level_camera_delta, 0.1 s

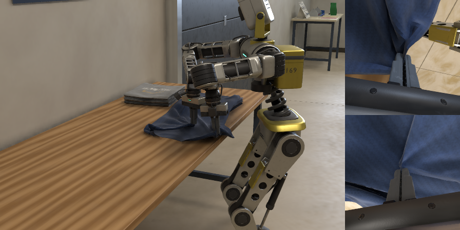R 92 619 1956, 1 100 0, -68 1 74, 1. L 185 617 1806, 13 99 -6, 94 -14 -31, 3. Base. Camera 1457, 0 29 96, 100 1 0

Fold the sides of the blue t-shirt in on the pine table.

R501502493498502496499 L500500500500500500502 B500500500
